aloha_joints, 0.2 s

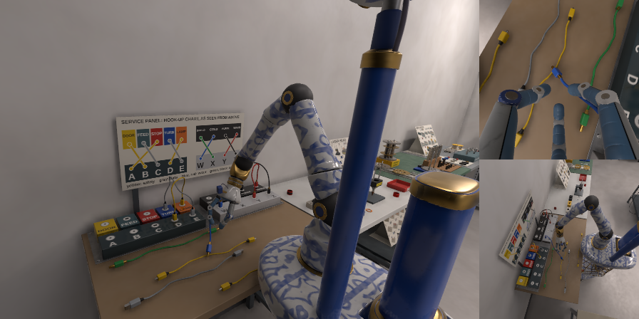R joints 8 30 12 119 37 46 -19, 416 145 95, -16 52 -84, 97 -7 -22, 31, tips 0 -23 147, 20 12 146, -21 11 146. Torso joints 577. Base. Camera -284 596 611, 76 -58 -30, -59 -81 6
[0.146, 0.520, 0.216, 2.083, 0.639, 0.811, -0.328, 0.22, 0.000, -0.023, 0.147, 0.020, 0.012, 0.146, -0.021, 0.011, 0.146, 0.577, 0.000, 0.000, 0.000]

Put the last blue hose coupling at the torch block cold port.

[0.136, 0.545, 0.218, 2.101, 0.677, 0.781, -0.292, 0.22, 0.000, -0.023, 0.147, 0.020, 0.012, 0.146, -0.021, 0.011, 0.146, 0.577, 0.000, 0.000, 0.000]
